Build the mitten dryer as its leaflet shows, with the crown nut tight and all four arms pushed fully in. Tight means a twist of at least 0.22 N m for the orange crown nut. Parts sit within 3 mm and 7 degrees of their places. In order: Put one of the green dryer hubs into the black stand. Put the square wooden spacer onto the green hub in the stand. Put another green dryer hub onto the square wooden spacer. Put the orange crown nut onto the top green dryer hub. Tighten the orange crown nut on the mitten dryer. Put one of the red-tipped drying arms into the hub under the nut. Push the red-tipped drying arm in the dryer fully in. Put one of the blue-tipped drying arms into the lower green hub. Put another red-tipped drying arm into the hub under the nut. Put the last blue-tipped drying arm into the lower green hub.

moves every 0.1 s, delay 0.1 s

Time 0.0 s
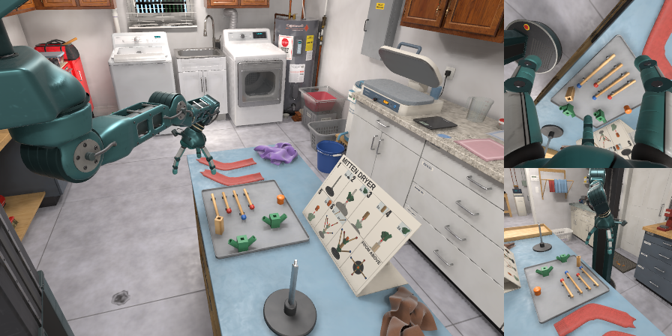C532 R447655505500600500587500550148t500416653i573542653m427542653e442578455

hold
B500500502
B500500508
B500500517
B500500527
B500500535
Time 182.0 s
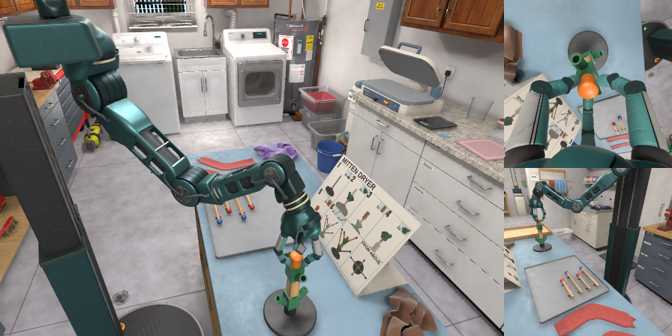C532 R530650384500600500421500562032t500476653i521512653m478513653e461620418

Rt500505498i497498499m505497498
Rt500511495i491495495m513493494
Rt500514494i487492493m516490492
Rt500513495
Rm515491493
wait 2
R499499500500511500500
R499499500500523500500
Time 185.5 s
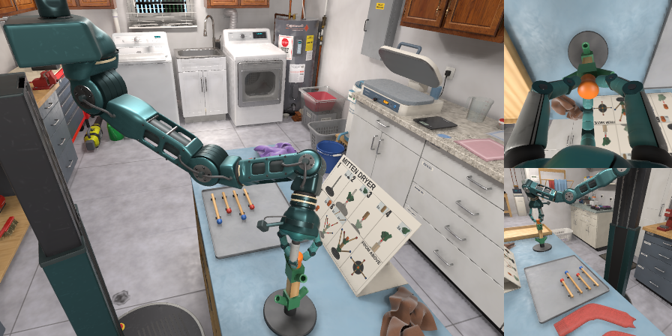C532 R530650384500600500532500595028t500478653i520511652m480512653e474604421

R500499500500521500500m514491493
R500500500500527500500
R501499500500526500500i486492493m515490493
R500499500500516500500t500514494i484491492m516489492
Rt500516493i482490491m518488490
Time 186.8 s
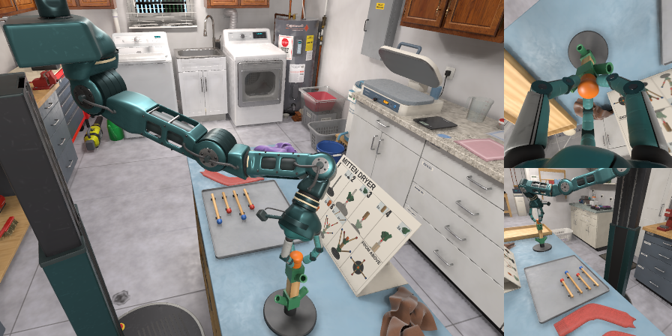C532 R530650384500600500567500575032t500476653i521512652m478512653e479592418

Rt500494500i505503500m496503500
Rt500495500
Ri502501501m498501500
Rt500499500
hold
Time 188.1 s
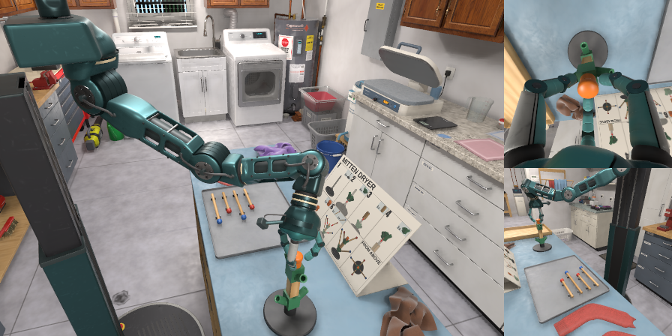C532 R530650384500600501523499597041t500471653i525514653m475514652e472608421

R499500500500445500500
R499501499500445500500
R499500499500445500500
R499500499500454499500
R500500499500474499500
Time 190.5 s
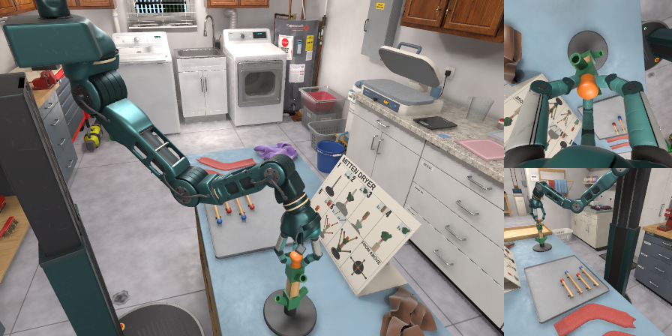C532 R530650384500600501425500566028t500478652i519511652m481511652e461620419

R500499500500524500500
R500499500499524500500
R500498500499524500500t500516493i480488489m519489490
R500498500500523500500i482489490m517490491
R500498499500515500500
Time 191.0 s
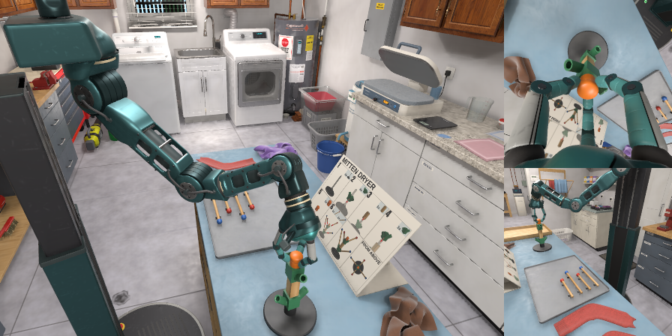C532 R530650384500600500457500590028t500478652i519511652m481511652e465617421

Rt500515493
Rt500517492i479487488m520488489
Rt500516493i481488489m518489490
R500498500500501500500t500515493i482489490m517490491
R500498500500510500500t500517492i479487488m520488489
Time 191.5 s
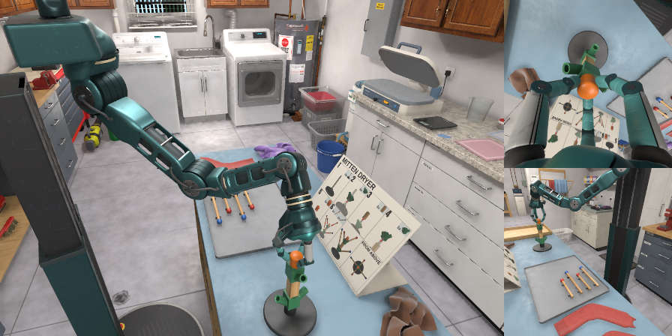C532 R530650384500600500467500594028t500478652i519511652m481511652e466616421

R500499499500519500500t500516493i481488489m518489490
R500499499500524500500t500515493i482489490m517490491
R500498499500525500500t500517492i479487488m520488489
R499498499500525500500t500520491i477486486m522487487
R499499499500523500500t500522490i474484484m525485485
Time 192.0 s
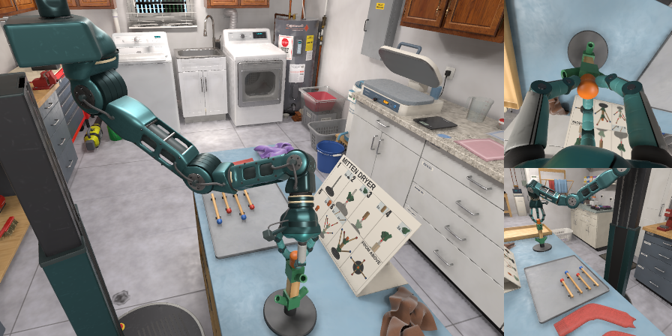C532 R530650384501600500506500600028t500478652i519511652m481511652e470610421

R499498499500514501500i474484484m525485485
Ri474484484m524485485
Ri474484484
hold
R499498499500502500500
R500498499500510500500
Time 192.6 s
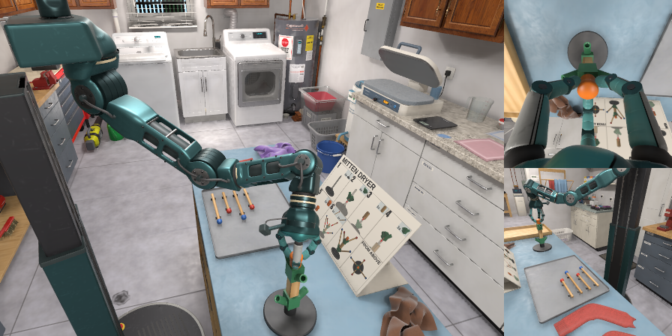C532 R530650384500600500519500598027t500478652i519511652m481511652e472607421

R500498500500519500500
R500498500500524500500
R500498499500525500500
R500498500500524500500t500519491i477486486m522487487
R500498500500523500500t500521489i474484483m524486485
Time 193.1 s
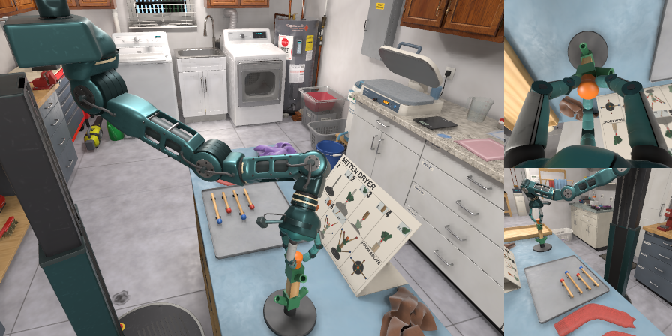C532 R530650384500600500557500582027t500478652i519511652m481511652e477596419

R500498500500514500500i474484483
R500498500500505500500i474484483
Ri474484483
hold
Rt500516493i480488489m519489490
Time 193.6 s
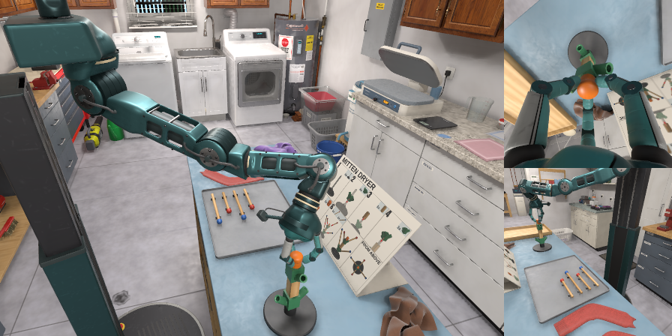C532 R530650384500600500567500575028t500478653i519511652m481511652e479591418

Rt500506498i493496497m507496497
R500499499t500499500i501500500m499500500
Rt500499500
Rt500498500i501501500m498501500
Rt500498499i501501499
Rt500495499i504502499m496503500
Ri504502499
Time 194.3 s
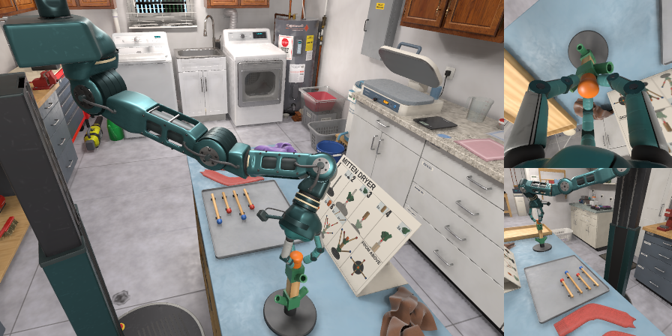C532 R530650384500600500567500575035t500474652i523513652m478513652e479591418

Rt500497500
R499500501
hold
hold
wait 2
R500500500500484500500
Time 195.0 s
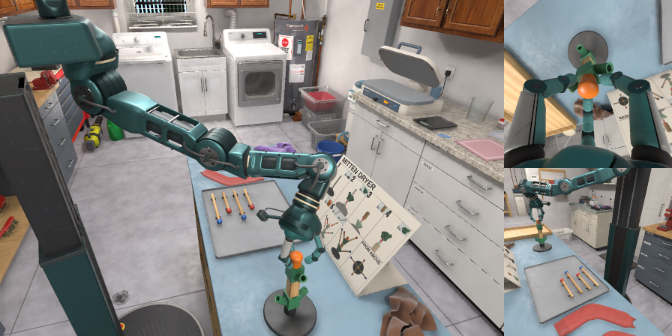C532 R530650384500600500567500575042t500471652i526515652m475514652e479591418

R500500500500468500500
R499500501500459500500
R499499501500453500500
R499500501500447500500
R499500500500445500500
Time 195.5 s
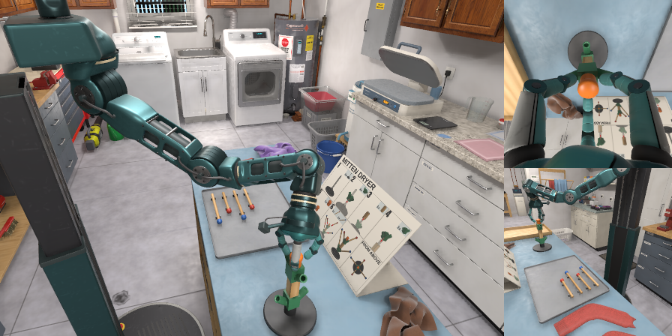C532 R530650384500600500506500600042t500471652i526515652m475514652e470611422

R499500499500445500500
R499500499500445500500
R500500500500452499500
R500500500500472499500
hold
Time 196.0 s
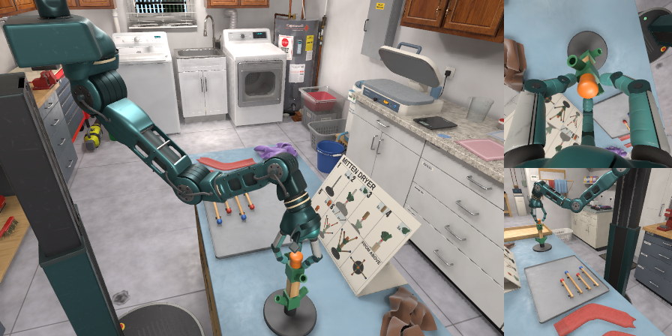C532 R530650384500600500423500563042t500471652i526515652m475515652e461620419

hold
hold
R500500500
Rt500503500i498499500m503499500
Rt500504500i497498500m503498500
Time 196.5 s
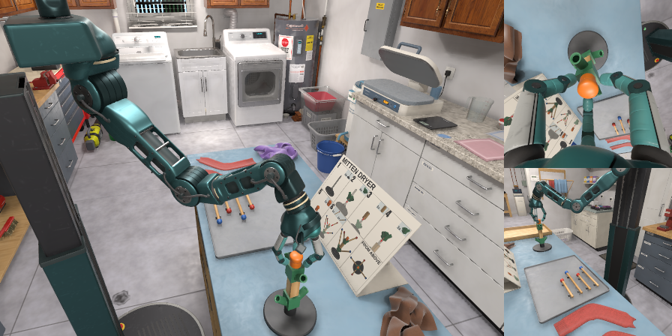C532 R530650384500600500421500562040t500472652i525515652m476514652e461620419

Rt500504500
Rt500504500i497498500m504498500
Rt500504500i497498500
Rt500504500i497498500m504498500
Rt500499500i497498500m499500500
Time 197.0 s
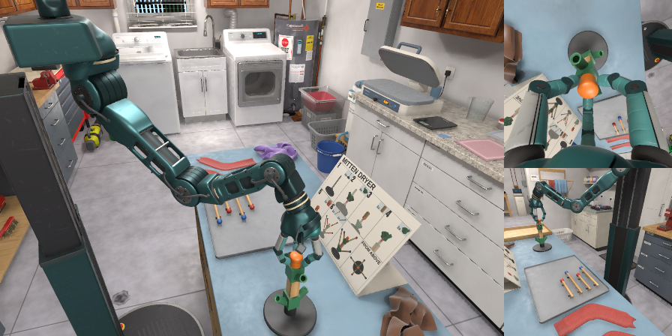C532 R530650384500600500421500562032t500476653i521512652m479512653e461620419

Rt500501500i499500500m501499500
Rt500510496i490494495m511493495
Rt500517492i482489490m520488489
Rt500516493m519489490
Rt500516493
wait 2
R500500500500510500500
R499500500500520500500
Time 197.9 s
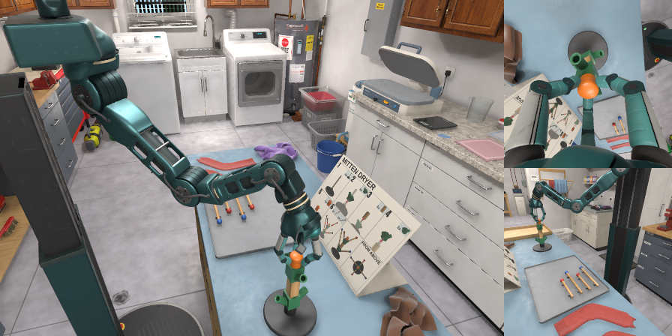C532 R530650384500600500428500569028t500478652i519511651m481511652e462620419

R499500500500524500500
R500500500500525500500
R500500500500524500500t500516493i482490491m520488489
R500499500500523500500t500515493i483490491m518489490
R500499500500514501500i483490492
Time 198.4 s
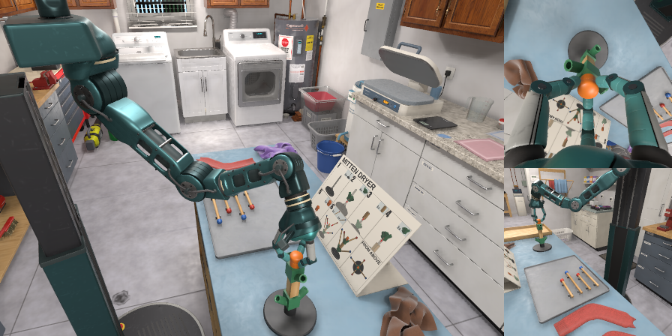C532 R530650384500600501463500593028t500478652i519511651m481511652e465617421

R500500500499505501500
hold
hold
R499501499500506500500
R500502500500512500500
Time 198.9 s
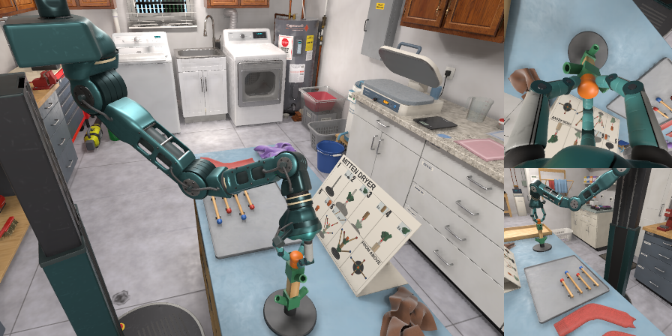C532 R530650384500600500470500595028t500478652i519511652m480511652e466615421

R500502500500514500500t500517492i481489489m521487488
R499502499500514500500t500519491i478487487m523486486
R500502499500509500500t500521489i476486485m525484484
Rt500521490i476486486m526484484
Rm525484484
